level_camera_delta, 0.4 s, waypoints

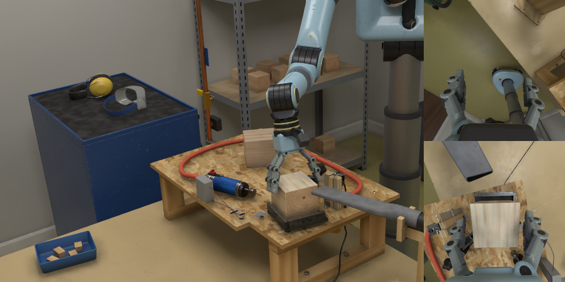R 154 719 1352, 9 97 -24, -94 0 -34, 104. L 672 662 1241, 0 100 0, -97 0 23, 104. Camera 808, -3 39 92, 100 8 0

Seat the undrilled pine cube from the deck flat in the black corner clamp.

R497439509500500500500 L500500500
